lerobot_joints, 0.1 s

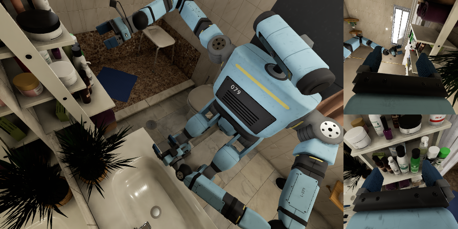R joints 50 101 -45 125 -138 40 63, 534 -563 444, 93 -14 -34, -15 -99 0, 94. L joints 68 23 -103 96 -149 -22 -146, 494 -107 152, -3 -100 0, 100 -3 0, 84. Torso joints 384. Camera 794 94 897, -48 -34 -81, -77 61 21
{"right_j1.pos": 50.5, "right_j2.pos": 101.3, "right_j3.pos": -45.1, "right_j4.pos": 124.7, "right_j5.pos": -137.5, "right_j6.pos": 39.8, "right_j7.pos": 62.9, "right_grip.pos": 100, "left_j1.pos": 67.7, "left_j2.pos": 23.3, "left_j3.pos": -103.1, "left_j4.pos": 96.4, "left_j5.pos": -149.4, "left_j6.pos": -22.1, "left_j7.pos": -146.4, "left_grip.pos": 89, "t1.pos": 384.4}

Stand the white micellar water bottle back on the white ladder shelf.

{"done": true}
